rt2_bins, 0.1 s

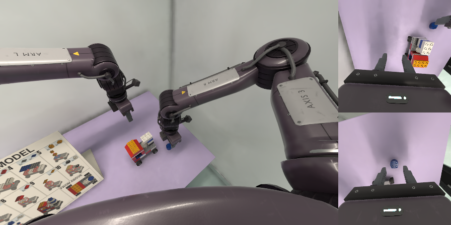R 388 -42 79, -1 -1 -100, -91 -42 1, 48. L 487 147 193, 0 0 -100, -84 -54 0, 43. Base. Camera 131 -7 664, 60 -7 -80, -12 -99 0

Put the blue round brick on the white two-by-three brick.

0 128 129 122 128 127 127 145 129 130 123 128 128 128 156 128 128 128
